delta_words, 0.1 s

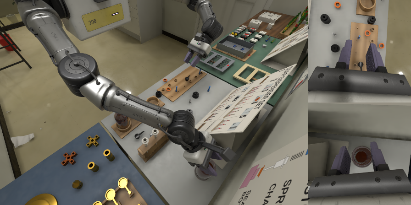R 169 474 127, 60 70 -38, -53 0 -85, 44. L 165 425 596, -54 71 -45, -64 0 77, 32. Base. Camera 608, -3 78 63, 100 3 0

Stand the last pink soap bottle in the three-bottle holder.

R right 0 tipaway 0 close 40 B500500500
